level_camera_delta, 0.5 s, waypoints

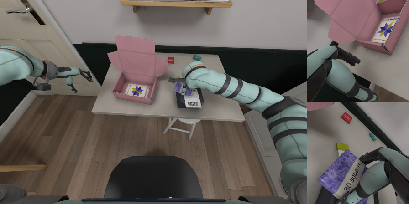R 167 429 350, 0 100 0, 36 0 93, 81, tips 13 -13 102, 18 89 104, 3 87 105. L -326 368 311, 0 100 -1, -58 -1 -82, 70, tips 13 3 104, 17 -78 107, 3 -82 105. Base. Head 0 47. Camera 1276, 0 86 51, 100 0 0

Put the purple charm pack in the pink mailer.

R501453500500500500493t500507502i500496502m500498500 L500500500500500500499t500500500i501496498m500500500 B500500500 E501500
